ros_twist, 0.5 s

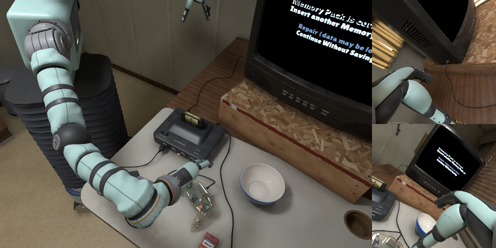R 410 -642 235, 31 35 -88, 84 33 43, 81, tips 13 -10 103, 18 89 104, 3 90 105. L 560 -28 372, 0 0 -100, -100 0 0, 81, tips 13 10 103, 18 -89 104, 3 -89 105. Camera 318 -981 806, 14 67 -73, 98 -21 0

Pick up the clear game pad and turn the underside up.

right_twist: {linear: {x: 0.000, y: 0.002, z: -0.084}, angular: {x: 0.00, y: 0.02, z: 0.00}}
right_gripper: {position: 0.081}
right_thumb: {thumb_x: 0.000, thumb_y: 0.000, thumb_z: 0.000}
right_index: {index_x: 0.000, index_y: 0.000, index_z: 0.000}
right_middle: {middle_x: 0.000, middle_y: 0.000, middle_z: 0.000}
left_twist: {linear: {x: 0.000, y: 0.000, z: 0.000}, angular: {x: 0.00, y: 0.00, z: 0.00}}
left_gripper: {position: 0.081}
left_thumb: {thumb_x: 0.000, thumb_y: 0.000, thumb_z: 0.000}
left_index: {index_x: 0.000, index_y: 0.000, index_z: 0.000}
left_middle: {middle_x: 0.000, middle_y: 0.000, middle_z: 0.000}
